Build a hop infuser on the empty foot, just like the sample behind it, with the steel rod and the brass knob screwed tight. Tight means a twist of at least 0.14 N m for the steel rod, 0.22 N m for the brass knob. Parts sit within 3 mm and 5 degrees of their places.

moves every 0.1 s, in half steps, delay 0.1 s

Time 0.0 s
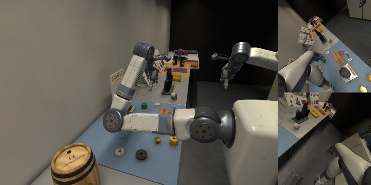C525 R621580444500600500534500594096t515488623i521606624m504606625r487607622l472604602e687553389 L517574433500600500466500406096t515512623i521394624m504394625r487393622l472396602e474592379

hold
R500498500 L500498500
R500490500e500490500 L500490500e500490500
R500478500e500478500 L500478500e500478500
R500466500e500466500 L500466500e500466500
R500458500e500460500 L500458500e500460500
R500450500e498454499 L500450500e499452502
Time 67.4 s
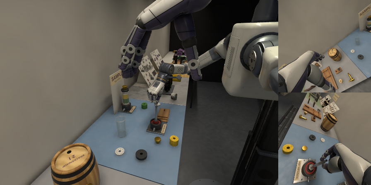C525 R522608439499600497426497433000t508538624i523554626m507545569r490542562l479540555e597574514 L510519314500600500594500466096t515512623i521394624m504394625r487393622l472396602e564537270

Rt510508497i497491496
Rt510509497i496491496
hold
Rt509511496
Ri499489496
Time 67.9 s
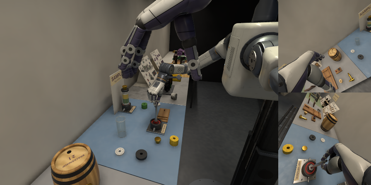C525 R522608439499600497426497433000t511536624i518556626m507545569r490542562l479540555e597574514 L510519314500600500594500466096t515512623i521394624m504394625r487393622l472396602e564537270

Rt505511496i500489496
Rt504506498i500494498
Rt504499499i500502499
Rt504496500i499505500
hold
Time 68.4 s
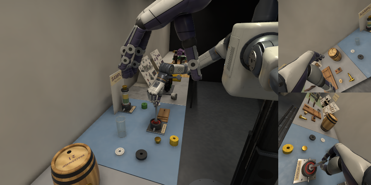C525 R522608439499600498426497433003t515534624i516558625m507545569r490542562l479540555e597574514 L510519314500600500594500466096t515512623i521394624m504394625r487393622l472396602e564537270

Rt501498500
Rt499499500i500501500
Ri501501500
Rt500500501i500501500
Rt499500500m500499504r500500502l500500501
Rl500500503
Rt499499500i499503500m500499504l500500502
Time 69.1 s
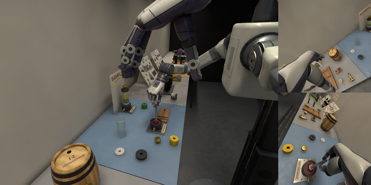C525 R522608439499600498426497433006t516531624i516562626m507544573r490541563l479540557e597574514 L510519314500600500594500466096t515512623i521394624m504394625r487393622l472396602e564537270

R500502500r499500502l500500502
Rl500499501
Rt500499500
R499502502r500499501l500499501
hold
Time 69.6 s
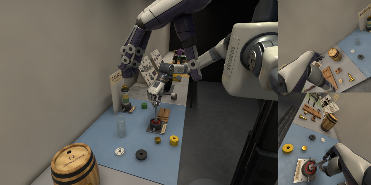C525 R522608439499600498426497433009t515530624i515564626m507544574r490541565l478539559e598574514 L510519314500600500594500466096t515512623i521394624m504394625r487393622l472396602e564537270

R502504501
hold
hold
R500502500
hold
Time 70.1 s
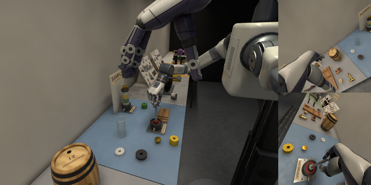C525 R522609439499600498426497433009t515530624i515564626m507544574r490540566l478539559e598574514 L510519314500600500594500466096t515512623i521394624m504394625r487393622l472396602e564537270

hold
R500502500
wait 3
R498500499
hold
hold
R500498500
